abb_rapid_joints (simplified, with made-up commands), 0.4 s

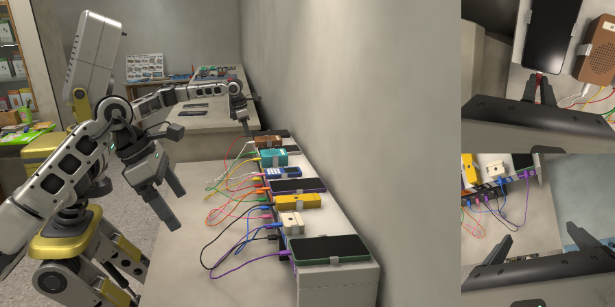R joints 98 95 -55 119 100 -106 29, 324 -418 286, 42 -1 -91, -5 -100 -1, 110. L joints 104 51 -99 69 94 -83 15, 571 371 154, 21 -1 -98, -5 -100 0, 11. Torso joints 330. Base. Camera 393 -988 610, 7 93 -37, 99 -10 -6
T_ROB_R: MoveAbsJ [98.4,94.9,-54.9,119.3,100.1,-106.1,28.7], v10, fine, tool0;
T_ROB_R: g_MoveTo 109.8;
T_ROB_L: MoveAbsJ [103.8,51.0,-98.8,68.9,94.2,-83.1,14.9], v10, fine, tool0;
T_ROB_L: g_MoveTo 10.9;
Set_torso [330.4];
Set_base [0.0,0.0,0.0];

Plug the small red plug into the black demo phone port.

T_ROB_R: MoveAbsJ [98.4,94.8,-55.0,119.2,100.0,-106.1,28.7], v10, fine, tool0;
T_ROB_R: g_MoveTo 110.0;
T_ROB_L: MoveAbsJ [103.5,49.9,-98.6,67.1,94.2,-82.5,14.1], v20, fine, tool0;
T_ROB_L: g_MoveTo 0.0;
Set_base [0.1,-0.1,0.0];
